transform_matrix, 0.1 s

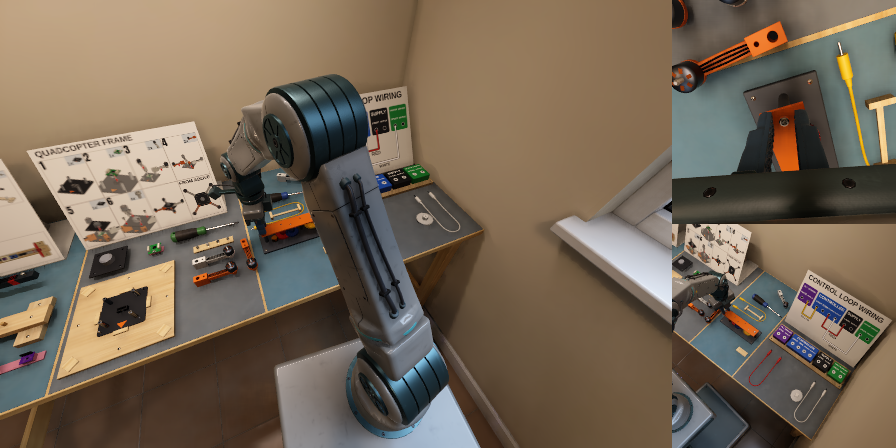R 530 191 76, 1 0 -100, 99 -11 1, 18. Base. Camera -2 127 643, 63 -20 -75, -29 -96 0
matrix: 0.112 0.994 0.010 0.530 0.994 -0.112 -0.001 0.191 0.000 0.010 -1.000 0.076; gripper: 0.018
base: 0.000 0.000 0.000

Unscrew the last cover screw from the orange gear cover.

matrix: 0.559 0.829 0.013 0.530 0.829 -0.559 0.002 0.192 0.009 0.010 -1.000 0.076
